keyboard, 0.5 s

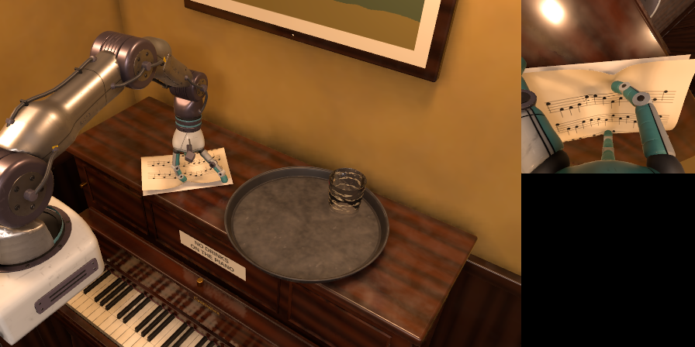R -166 756 938, -7 99 -14, -93 -1 36, 116, tips 0 -93 106, 11 6 126, -77 45 111. Camera 1892, 0 63 78, 100 -1 0

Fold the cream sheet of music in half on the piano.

> a1 r8 i1 x2 index -5 -3 -3
